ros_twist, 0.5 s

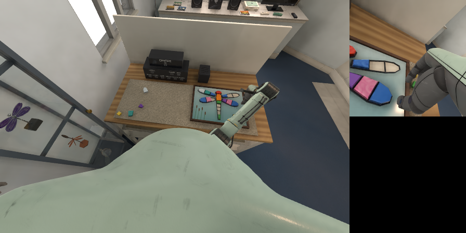R 639 -421 75, 0 0 -100, 93 -36 0, 22, tips 20 28 148, 20 85 150, 8 52 89, -14 48 79. Camera 94 8 746, 47 5 -88, 12 -99 0

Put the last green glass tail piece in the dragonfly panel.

twist: {linear: {x: 0.027, y: -0.134, z: -0.027}, angular: {x: 0.00, y: 0.00, z: -0.21}}
gripper: {position: 0.016}
thumb: {thumb_x: 0.000, thumb_y: 0.004, thumb_z: -0.001}
index: {index_x: 0.000, index_y: -0.005, index_z: 0.000}
middle: {middle_x: -0.002, middle_y: 0.000, middle_z: 0.000}
ring: {ring_x: 0.000, ring_y: 0.000, ring_z: 0.001}
